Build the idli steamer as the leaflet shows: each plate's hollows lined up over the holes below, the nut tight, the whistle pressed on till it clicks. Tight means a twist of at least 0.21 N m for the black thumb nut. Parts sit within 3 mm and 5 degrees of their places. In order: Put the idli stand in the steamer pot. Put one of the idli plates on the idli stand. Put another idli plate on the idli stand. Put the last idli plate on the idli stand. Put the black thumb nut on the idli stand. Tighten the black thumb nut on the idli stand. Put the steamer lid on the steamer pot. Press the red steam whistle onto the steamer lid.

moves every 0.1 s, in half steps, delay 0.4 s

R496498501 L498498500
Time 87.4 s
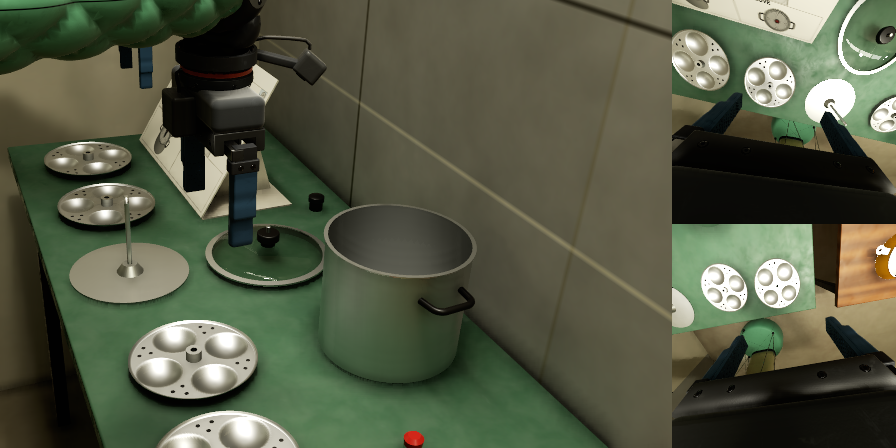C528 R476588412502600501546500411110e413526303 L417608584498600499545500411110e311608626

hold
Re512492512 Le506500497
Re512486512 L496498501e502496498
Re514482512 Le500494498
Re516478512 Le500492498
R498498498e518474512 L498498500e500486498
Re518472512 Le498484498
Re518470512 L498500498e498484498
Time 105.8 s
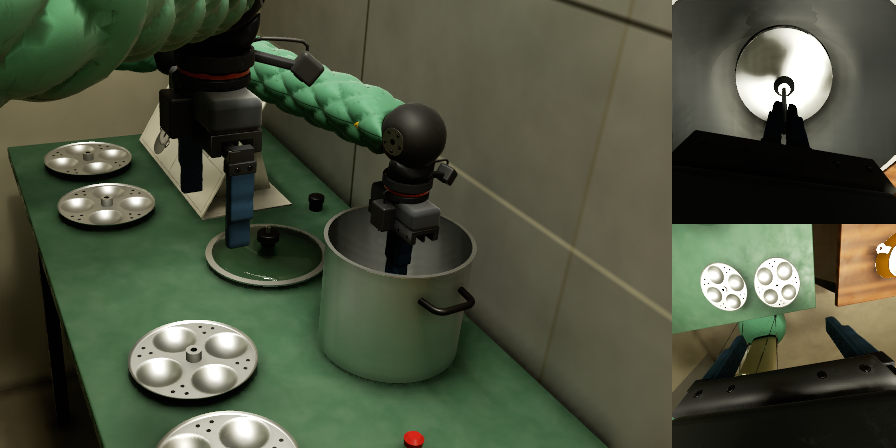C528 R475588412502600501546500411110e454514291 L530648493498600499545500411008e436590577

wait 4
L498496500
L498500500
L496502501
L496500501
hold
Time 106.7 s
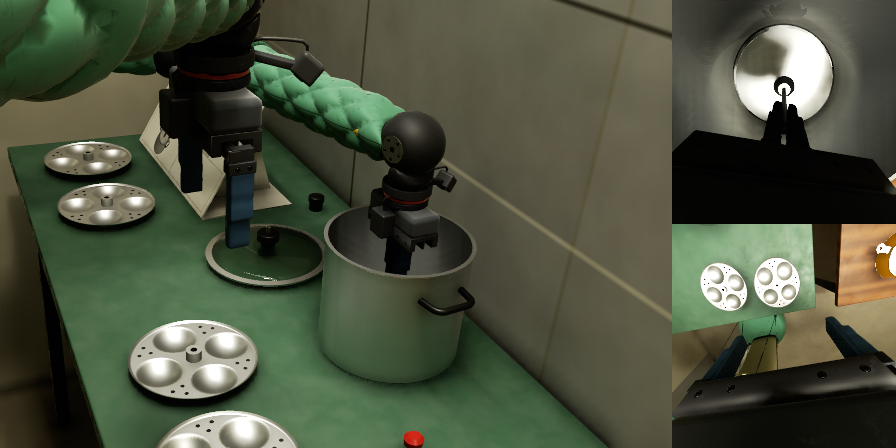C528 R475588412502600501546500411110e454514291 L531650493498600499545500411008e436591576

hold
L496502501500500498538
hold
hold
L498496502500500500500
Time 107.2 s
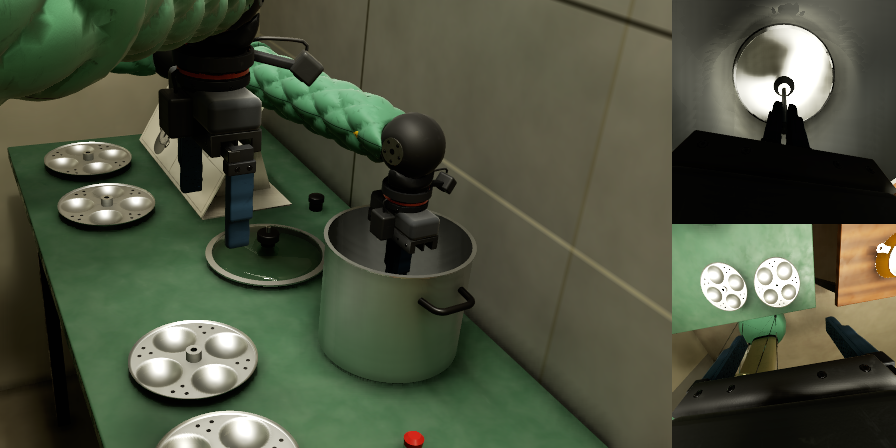C528 R475588412502600501546500411110e454514291 L531650493498600499545500411008e436592576

hold
hold
hold
hold
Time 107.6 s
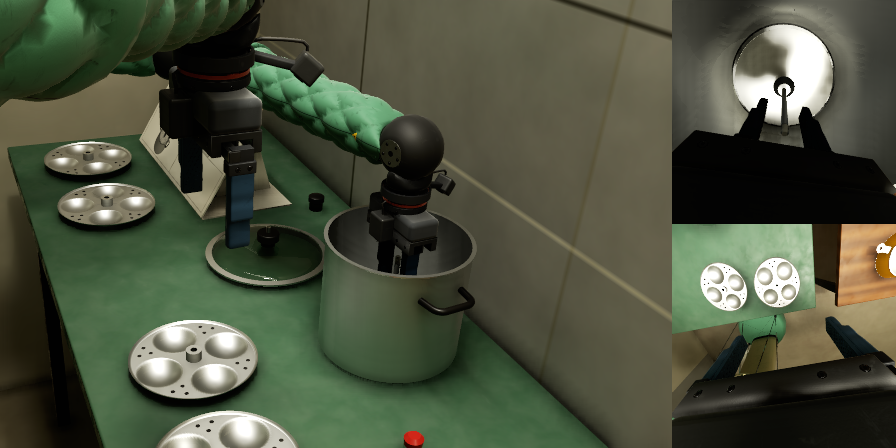C528 R475589412502600501546500411110e454514291 L530651493498600499545500411045e435592576

L496488501
L496478501
L496460501
L496442501
L498422500
L496412503
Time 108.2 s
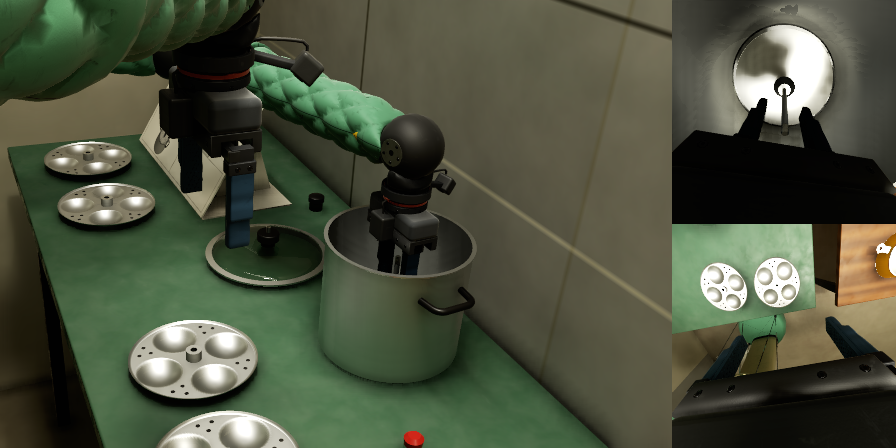C528 R475589412502600501546500411110e454514291 L530650493498600499545500411046e436592576

L493410505
L485420510
L470436518
L455456527
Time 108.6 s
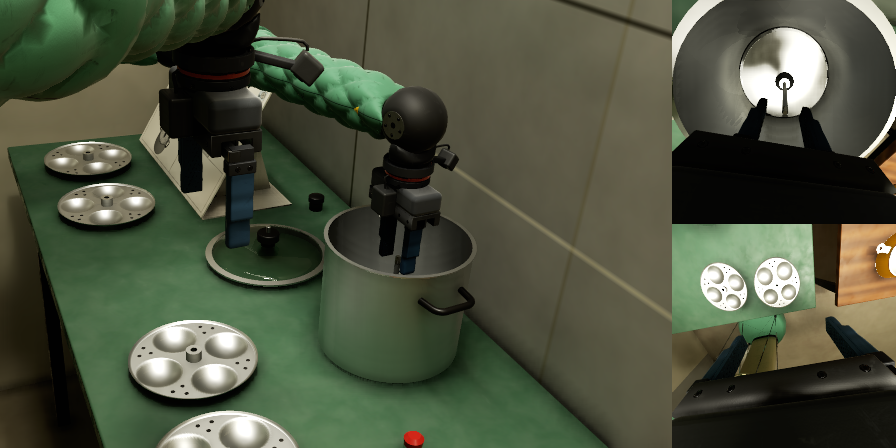C528 R475588412502600501546500411110e454514291 L530641493498600499545500411046e436586577

L439478541
L428496549
L421506554
L419508552
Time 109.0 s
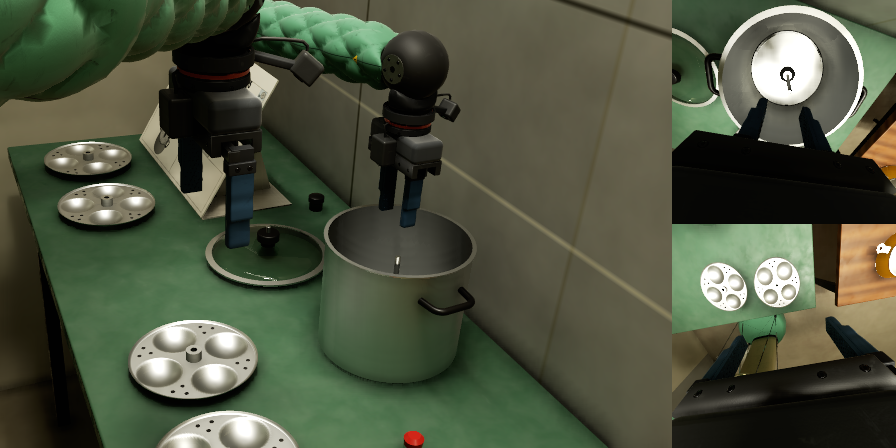C528 R475588412502600501546500411110e454514291 L528623495499600499545500411046e434577581

L417508555
L419508552
L419508552
L417508555
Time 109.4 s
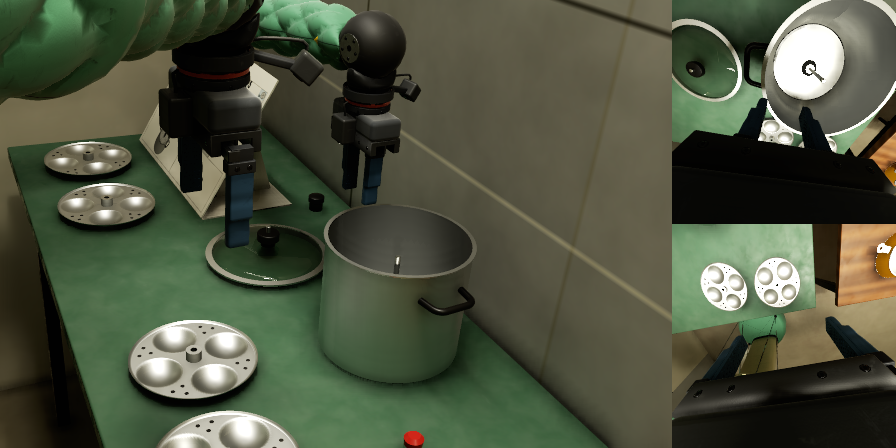C528 R475588412502600501546500411110e454514291 L513621505499600499545499411046e423577594

L417510555
L417510555
L421510554
L419510554
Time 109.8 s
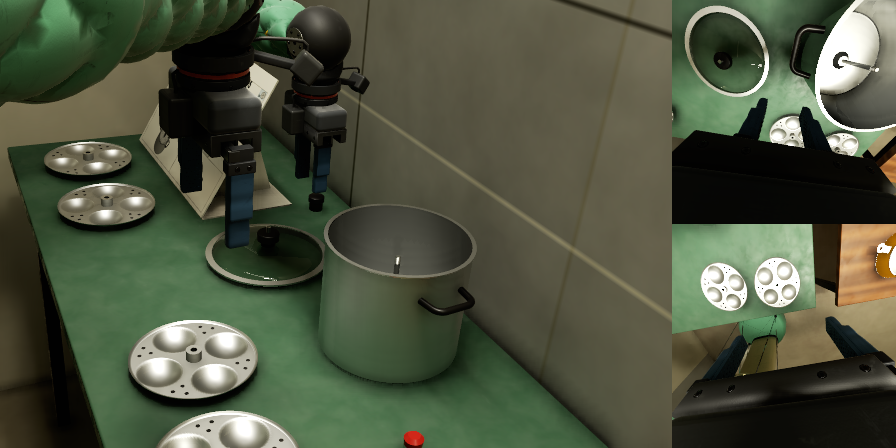C528 R475588412502600501546500411110e454515290 L497623516499600499545499411046e408579607

L417510555
L417508553
L415508555
L415508555
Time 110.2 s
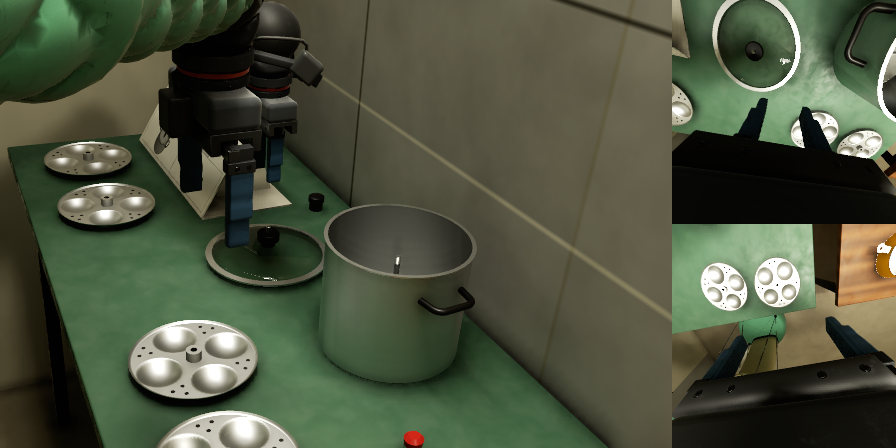C528 R475588412502600501546500411110e454515290 L480625527499600499545499411046e390581619

L417508555
L419510554
L421510554
L421510554e399492515
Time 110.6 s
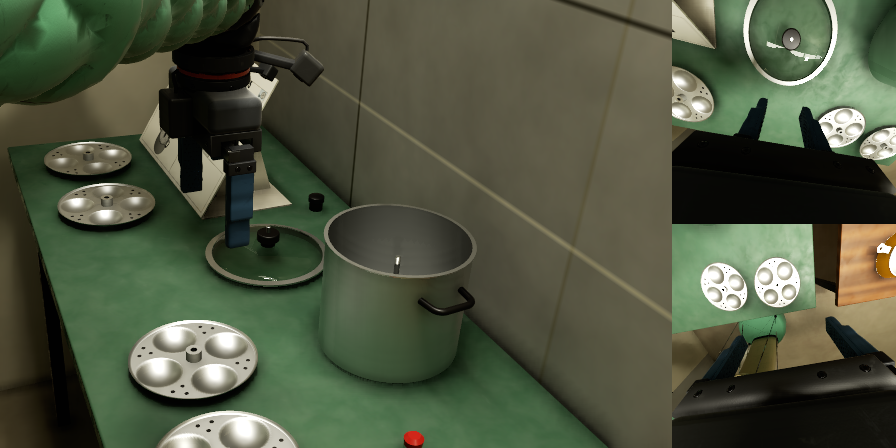C528 R475588412502600501546500411110e454515290 L462628539499600499545499411046e369582628

L421512554e395490511
L421516556e394494505
L424524558e393494502
L427530555
